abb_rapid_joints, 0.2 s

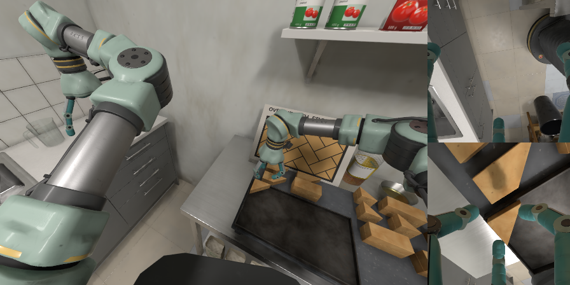R joints 98 25 -111 84 -106 87 25, 559 -140 133, 0 0 -100, -100 -10 0, 56, tips 0 -36 146, 31 18 147, -31 18 146. L joints 111 -10 83 81 -63 -129 62, 485 435 379, 0 0 -100, 0 -100 0, 142, tips 0 82 147, 71 -41 147, -71 -41 147. Torso joints 486. Base. Camera 113 13 633, 77 11 -63, 14 -99 0
T_ROB_R: MoveAbsJ [98.1,25.1,-111.3,84.3,-105.9,87.0,25.3], vmax, fine, tool0;
T_ROB_R: g_MoveTo 55.5;
T_ROB_R: Set_thumb [0.0,-35.8,146.4];
T_ROB_R: Set_index [30.9,18.0,146.6];
T_ROB_R: Set_middle [-31.0,17.9,146.4];
T_ROB_L: MoveAbsJ [111.1,-9.9,83.1,81.0,-62.5,-129.4,62.0], vmax, fine, tool0;
T_ROB_L: g_MoveTo 142.1;
T_ROB_L: Set_thumb [0.0,82.0,146.6];
T_ROB_L: Set_index [71.1,-41.0,146.5];
T_ROB_L: Set_middle [-71.1,-41.1,146.5];
Set_torso [485.6];
Set_base [0.0,0.0,0.0];

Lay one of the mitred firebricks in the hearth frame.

T_ROB_R: MoveAbsJ [98.5,24.9,-112.4,82.0,-104.6,86.2,9.8], vmax, fine, tool0;
T_ROB_R: g_MoveTo 57.5;
T_ROB_R: Set_thumb [0.0,-36.8,146.4];
T_ROB_R: Set_index [31.5,18.6,146.6];
T_ROB_R: Set_middle [-31.5,18.5,146.4];
Set_base [0.0,0.1,0.0];
